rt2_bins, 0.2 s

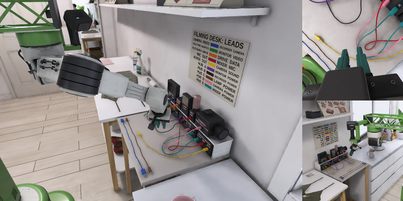R 773 -130 950, 24 34 -91, 82 -57 1, 20. Base. Camera 473 -799 1492, 30 82 -48, 94 -35 -1

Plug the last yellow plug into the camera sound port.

0 118 144 122 129 127 150 201 128 128 128
